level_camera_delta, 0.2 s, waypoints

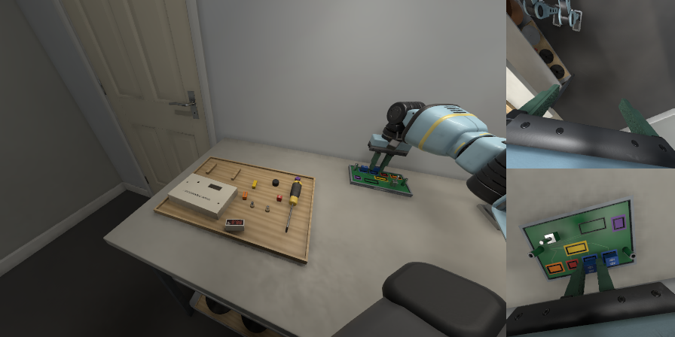R 478 379 531, 0 100 0, -93 0 37, 21. L -417 213 -28, 0 100 0, -91 0 -42, 110. Base. Head -25 36. Camera 422, 0 59 81, 100 0 0

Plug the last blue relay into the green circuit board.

R501508501500500500479 L500500500 B500500500
